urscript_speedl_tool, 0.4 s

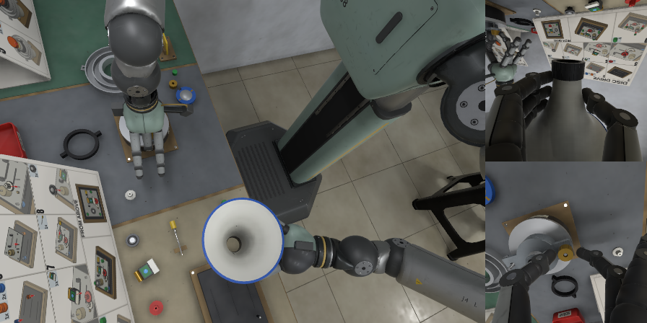R -84 678 308, 0 100 0, 14 0 -99, 28, tips 0 -24 145, 23 101 131, 0 22 146, -23 102 130. L 110 592 57, -99 12 10, -10 -3 -99, 38, tips 0 29 145, 23 -25 146, 0 -26 146, -23 -33 146. Base. Camera 766, 19 92 35, 98 -20 0

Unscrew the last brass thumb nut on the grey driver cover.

speedl(in_tool([-0.001, 0.000, 0.000, 0.00, 0.00, 1.97]), a=5) # right
rq_move(209) # right
set_thumb([0.000, 0.010, 0.000]) # right
set_index([0.000, -0.002, 0.002]) # right
set_middle([0.000, -0.006, 0.000]) # right
set_ring([0.000, 0.000, 0.000]) # right
speedl(in_tool([0.000, 0.000, 0.000, 0.00, 0.00, 0.00]), a=5) # left
rq_move(208) # left
set_thumb([0.000, 0.000, 0.000]) # left
set_index([0.000, 0.000, 0.000]) # left
set_middle([0.000, 0.000, 0.000]) # left
set_ring([0.000, 0.000, 0.000]) # left
set_base([0.000, 0.000, 0.000])
